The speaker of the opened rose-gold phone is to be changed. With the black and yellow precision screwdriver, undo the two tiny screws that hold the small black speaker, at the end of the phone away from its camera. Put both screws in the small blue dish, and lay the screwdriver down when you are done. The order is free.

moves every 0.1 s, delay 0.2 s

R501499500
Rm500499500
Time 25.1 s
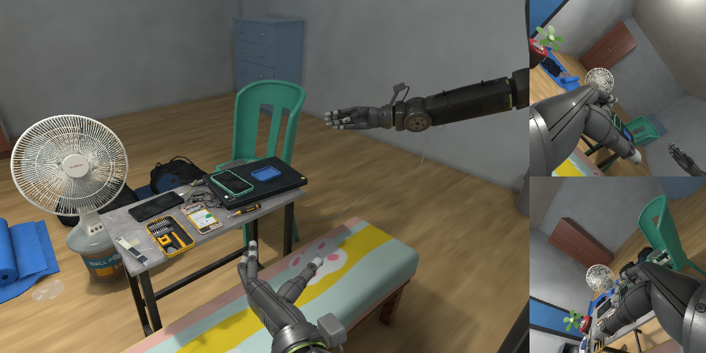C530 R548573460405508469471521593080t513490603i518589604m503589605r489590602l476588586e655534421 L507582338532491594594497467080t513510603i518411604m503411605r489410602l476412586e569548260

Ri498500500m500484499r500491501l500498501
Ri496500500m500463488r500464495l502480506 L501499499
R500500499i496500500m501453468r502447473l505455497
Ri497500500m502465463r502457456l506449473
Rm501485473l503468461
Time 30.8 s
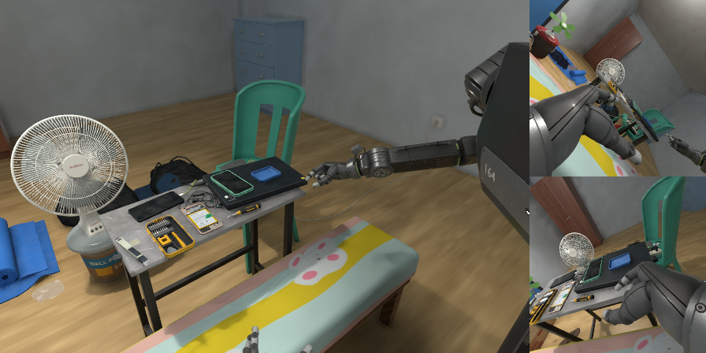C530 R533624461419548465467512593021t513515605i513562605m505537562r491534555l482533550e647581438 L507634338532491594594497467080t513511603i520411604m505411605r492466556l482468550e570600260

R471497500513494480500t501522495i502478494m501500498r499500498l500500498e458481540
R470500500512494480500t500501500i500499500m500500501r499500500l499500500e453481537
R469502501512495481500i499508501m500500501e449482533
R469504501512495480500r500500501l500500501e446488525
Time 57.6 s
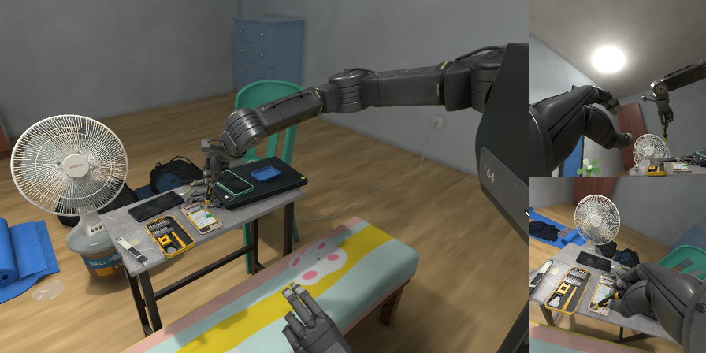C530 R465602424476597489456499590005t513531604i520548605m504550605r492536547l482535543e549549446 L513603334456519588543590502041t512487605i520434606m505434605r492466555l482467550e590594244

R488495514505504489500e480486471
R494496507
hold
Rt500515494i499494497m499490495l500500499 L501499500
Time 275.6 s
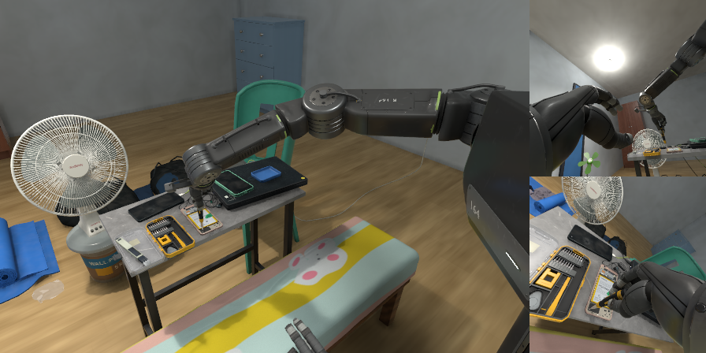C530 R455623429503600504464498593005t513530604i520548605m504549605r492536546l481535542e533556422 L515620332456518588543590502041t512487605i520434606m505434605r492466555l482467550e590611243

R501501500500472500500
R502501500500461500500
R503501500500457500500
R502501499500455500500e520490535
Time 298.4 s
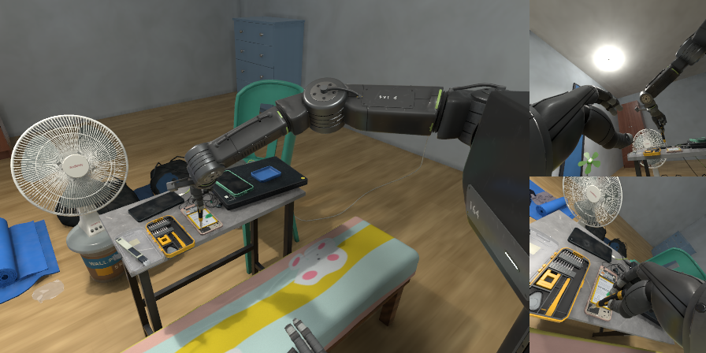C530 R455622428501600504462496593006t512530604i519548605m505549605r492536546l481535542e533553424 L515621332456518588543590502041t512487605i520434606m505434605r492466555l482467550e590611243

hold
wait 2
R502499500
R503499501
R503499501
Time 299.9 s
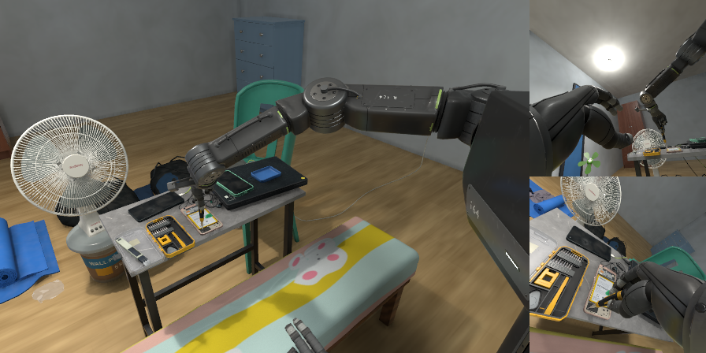C530 R456623429501600504464497593006t513529604i519548605m506549605r492536546l481535542e533553424 L515621332456518588543590502041t512487605i520434606m505434605r492466555l482467550e590611243

R502502500
R501502500
R501502500
hold
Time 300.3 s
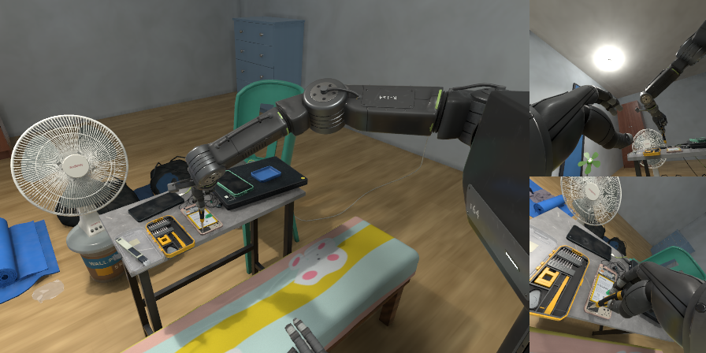C530 R456623429501600504464497593006t513529604i519548605m506549605r492536546l481535542e533554424 L515620332456518588543590502041t512487605i520434606m505434605r492466555l482467550e590611243

Rt502514495m499492496
Rt502516494i499492497m499491496
Rt503518493i499491497m499490495
Rt503519493
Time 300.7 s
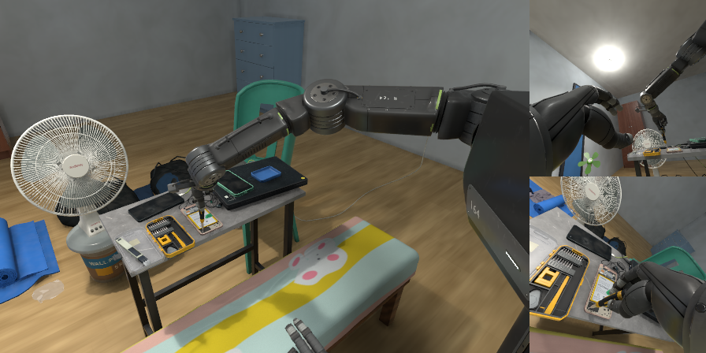C530 R456624429501600504464496593006t513530604i519548605m505549605r492536546l481535542e533554424 L515620332456518588543590502041t512487605i520434606m505434605r492466555l482467550e590611243

hold
Ri497491496
hold
hold
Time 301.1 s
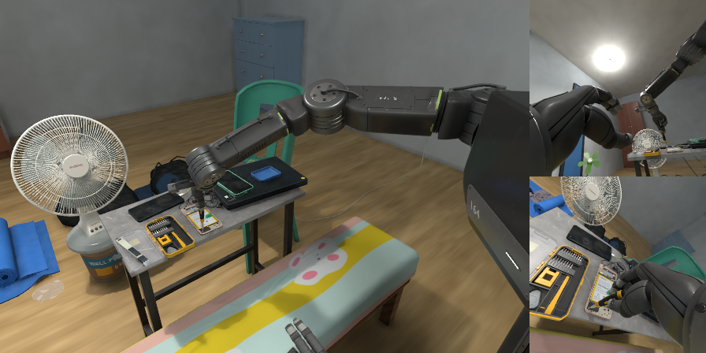C530 R456624429501600504464496593005t513530604i520548605m505549605r492536546l481535542e533554424 L515620332456518588543590502041t512487605i520434606m505434605r492466555l482467550e590611243

hold
R501501500500486500500
R501501501500471500500
R501501502500461500500e517487535
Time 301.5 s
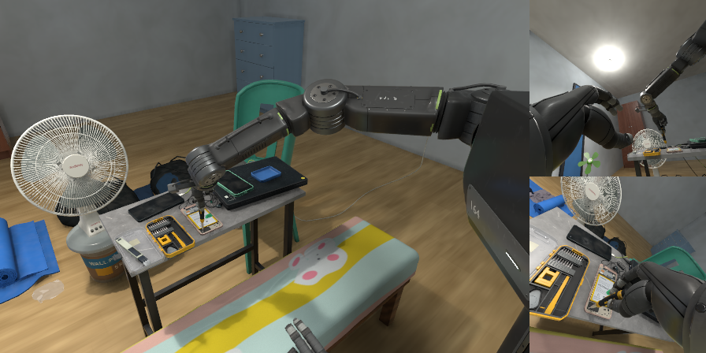C530 R456624428501600504463496593006t513530604i519549605m505549605r492536546l481535542e533554424 L515620332456518588543590502041t512487605i520434606m505434605r492466555l482467550e590611243

R501501502500457500500
R501501501500456500500
R501501501499455500500e520493529
R501501501499455500500t501518492i499490496
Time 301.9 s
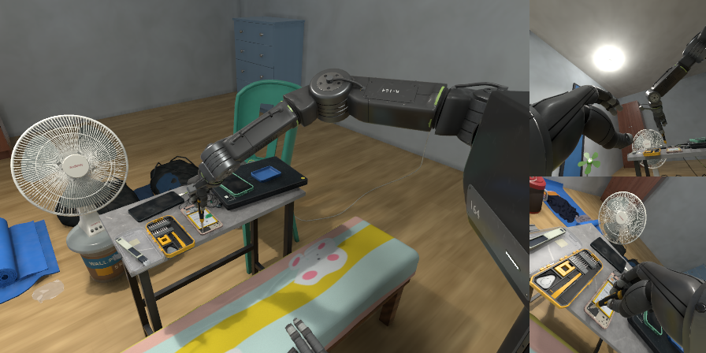C530 R456624429500600505428496569006t513530604i519549605m505549605r492536546l481535542e538550433 L515620332456518588543590502041t512487605i520434606m505434605r492466555l482467550e590611243

R501501501499455500500
R500501501499455500500
R500501501499455501500
R499501502500455501500
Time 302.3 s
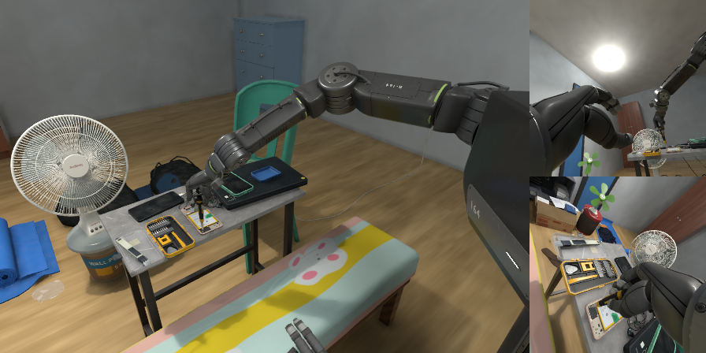C530 R455624429498600504403497524005t513530604i520548605m505549605r492536546l481535542e544549442 L515620332456518588543590502041t512487605i520434606m505434605r492466555l482467550e590611243

R499501502500455502500
R499500502500456502500
R499500501499455501500
R499500501499455501500
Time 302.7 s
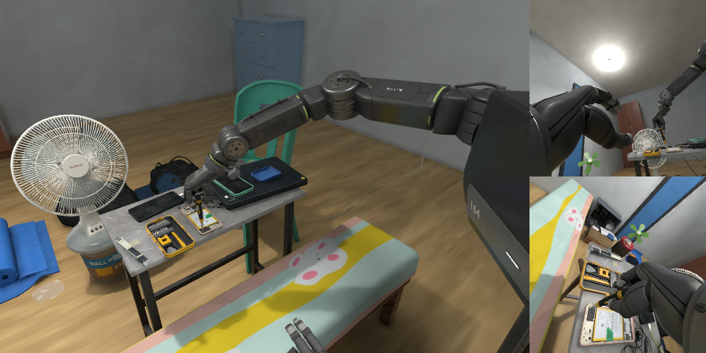C530 R455624429497600503404498474005t513530604i520548605m505549605r492536546l481535542e547554446 L515620332456518588543590502041t512487605i520434606m505434605r492466555l482467550e590611243

R500500499498457501500
R502497498498469501500
R503494498499486501500
R502494499500510500500
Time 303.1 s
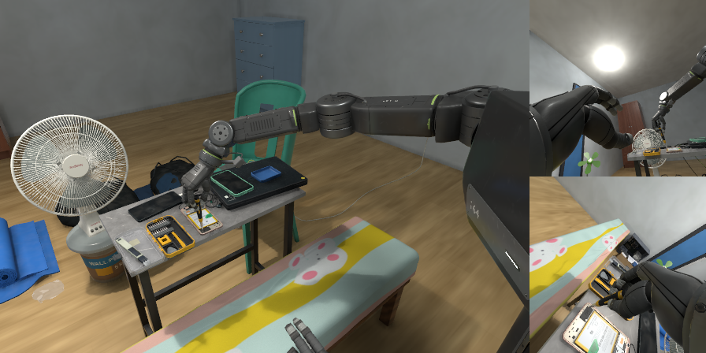C530 R454624430496600501424498435005t513530604i520548605m505549605r492536546l481535542e544564440 L515620332456519588543590502041t512487605i520434606m505434605r492466555l482467550e590611243

R502495500501531500500t501514495i498492497m500492496e519481532
R503497499501543500500t500512496i498493498m500493497
R504499498501547501500t501514495i498492497m500492496
R504500497500547502500t501517494i498491497m499491496
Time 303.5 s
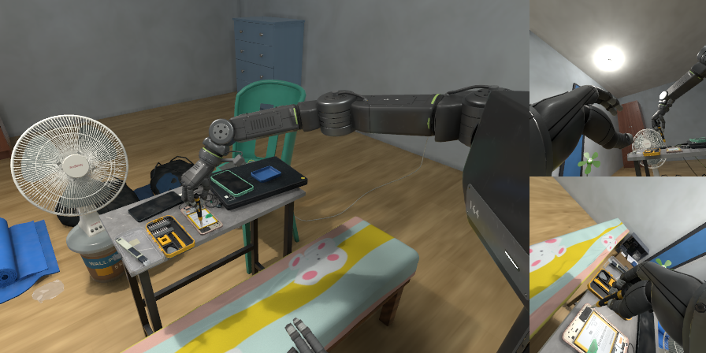C530 R454622430496600502420498441006t513530604i520548605m505549605r492536546l481535542e544563441 L515620332456518588543590502041t512487605i520434606m505434605r492466555l482467550e590611243

R503500497500547502500t501519493i498491496m499490495e498473500
R503499497499547501500e495487494 Le500501500
R501498498500550502500
R500497499501555502500
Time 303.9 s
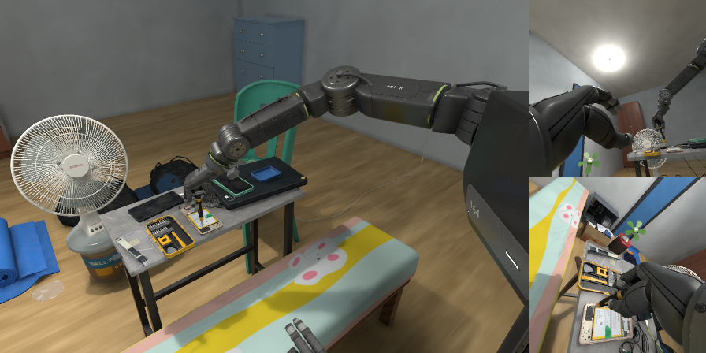C530 R455623429498600505400498491005t512530604i520548605m504549605r492536546l481535542e547551446 L515621332456518588543590502041t512487605i520434606m505434605r492466555l482467550e590611243

R499497499502558502500
R499497498503560501500e472505459
R500498498503560501500
R500499498503560500500e470513440
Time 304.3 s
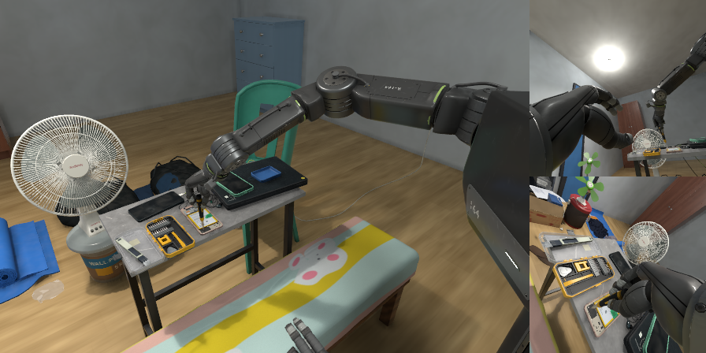C530 R455623429500600506413497550005t512530604i520548605m504549605r492536546l481535542e543550441 L515620332456518588543590502041t512487605i520434606m505434605r492466555l482467550e590611243

R502500497502546500500
R502500497501528500500
hold
Rt501514495i499492497m500492496
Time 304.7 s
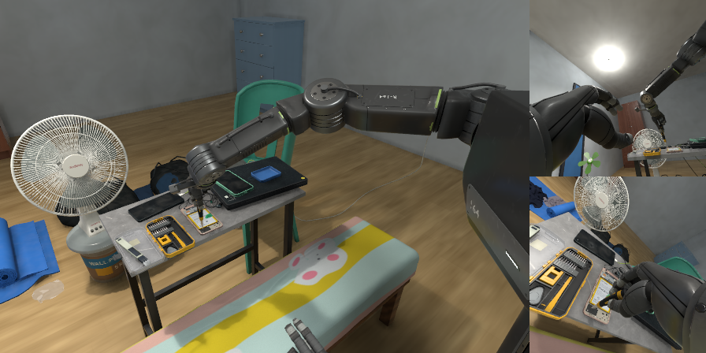C530 R455622428503600507458495590005t512530604i520548605m504549605r492536546l481535542e534554425 L515621332456518588543590502041t512487605i520434606m505434605r492466555l482467550e591611243

Rt501512496i499493498m501493497
hold
hold
hold
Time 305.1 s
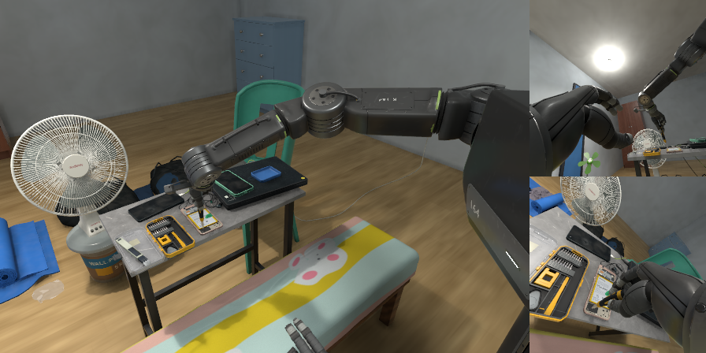C530 R455623428504600507464495593006t512530604i520548605m505549605r492536546l481535542e532555421 L515620332456518588543590502041t512487605i520434606m505434605r492466555l482467550e591611243

hold
hold
R503488502499500501500
R506479504498499503500
R513481511495498509500
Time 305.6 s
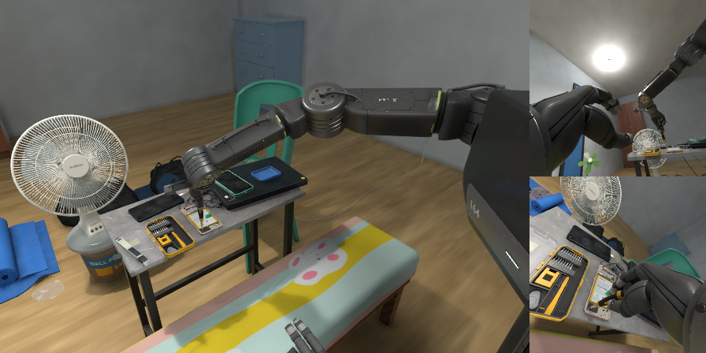C530 R455623428504600507464495593006t512530604i520548605m506549605r492536546l481535542e532555421 L515621332456518588543590502041t512487605i520434606m505434605r492466555l482467550e590611243

R521492517493497514500t501514495i498493497
R526502521490496517500t502516494i498492497m499492496
R528506521489496518500t502518493i498491496m499491495e540493555
R529508521488495519500t502519492m499490495e541496550
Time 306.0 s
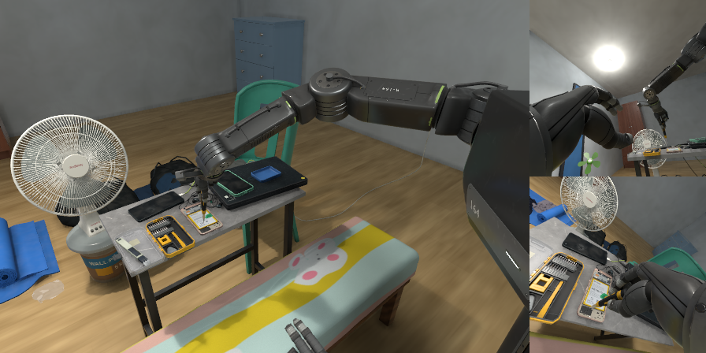C530 R459618432493600502462496592006t512530604i520548605m506549605r492536546l481535542e537550432 L515621332457518588543590502041t512487605i520434606m505434605r492466555l482467550e590611243

R528508521489495519500e544501546
R529509521489496519500
R528510521489496519500
R528510521489496519500
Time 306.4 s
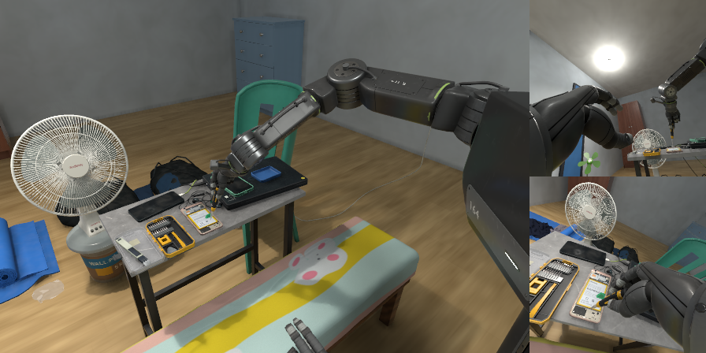C530 R467620439472595489457498590005t513530604i520548605m505549605r492536546l481535542e551548450 L515620332457518588543590502041t512487605i520434606m505434605r492466555l482467550e590611243

R528509521489495519500
R528509521489495519500
R527509521489495519500
R526513520489495518500
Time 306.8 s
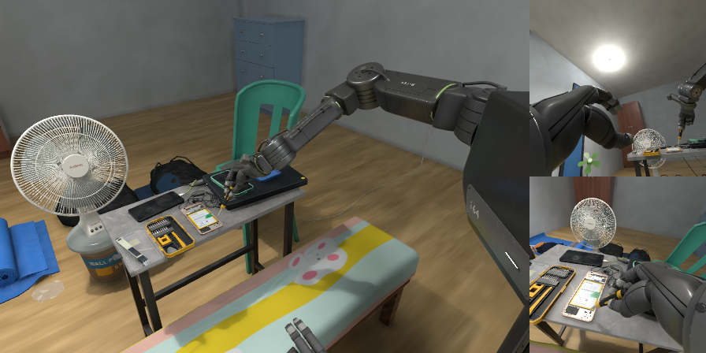C530 R475623445453585475453499588005t513531604i521548605m505549605r492536546l481535542e566552462 L515620332457518588543590502041t512487605i520434606m505434605r492466555l482467550e590611243

R524516518490496517500
R517522512493497511500e524521505
R510524507e511522500
R504519502t502515495m500492496e502516498
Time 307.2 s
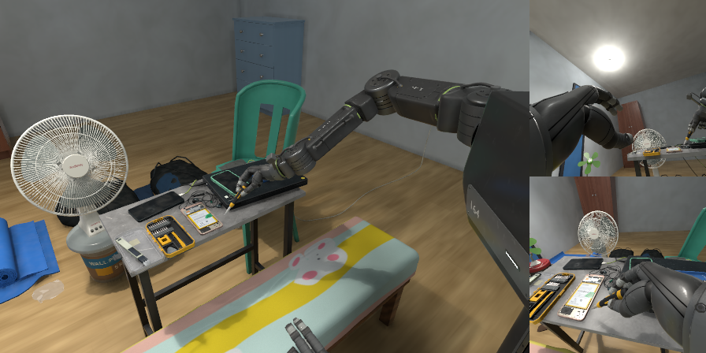C530 R483628452438570463449500586005t513531604i521548605m505549605r492536546l481535542e581558468 L515620332456518588543590502041t512487605i520434606m505434605r492466555l482467550e590611243

R502510500500500501500t502511496i498493498m500493497
Rt502512496
hold
Ri498492497
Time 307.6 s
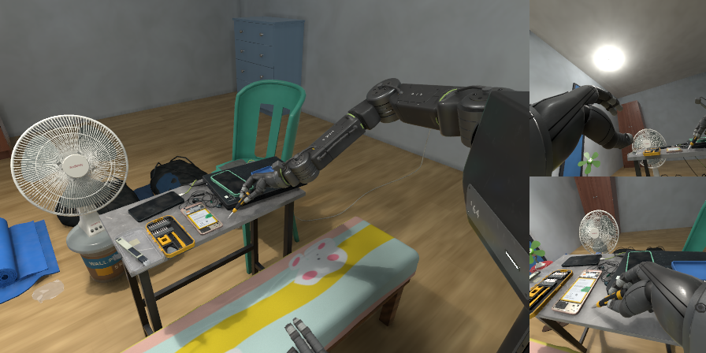C530 R484633453437567461448500585005t513530604i521548605m505549605r492536546l481535542e584564468 L515621332456519588543590502041t512487605i520434606m505434605r492466555l482467550e590611243

hold
hold
hold
R500499500
hold
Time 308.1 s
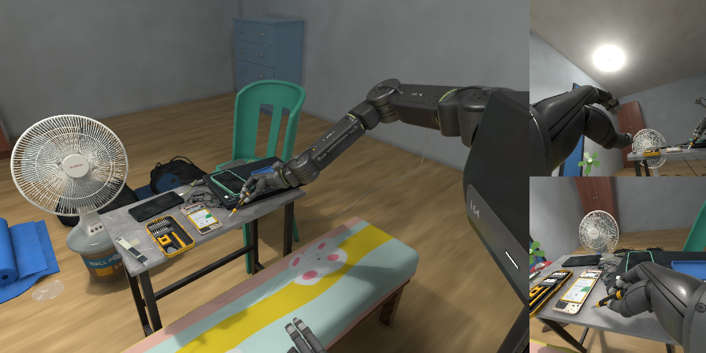C530 R484634453437567461448500585006t513530604i521548605m505549605r492536546l481535542e584564468 L515620332456518588543590502041t512487605i520434606m505434605r492466555l482467550e590611243

hold
R500499499
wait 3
R501500500501500498500t501510497i498495498m500495498
R502502500502500496500t501507497i498497498m500497498
R503504501504500494500t501505498i499498499m500498499r499500501l500500501
R504504501505500492500t500504499i499498499l501500501e496500499
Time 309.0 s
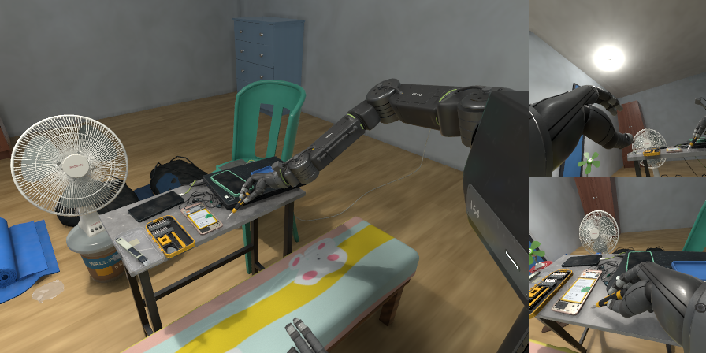C530 R484634453437567461448500585006t513530604i520548605m505549605r492536546l481535542e584564468 L515620332456518588543590502041t512487605i520434606m505434605r492466555l482467550e590611243

R504505501506500491500t500503499m500498499r500499502l501500502
R504505500506500490500i499498499r500499502l501499502
R504506500507500489500i499499500r500499502
R504506500507500488500r500500502l500499502
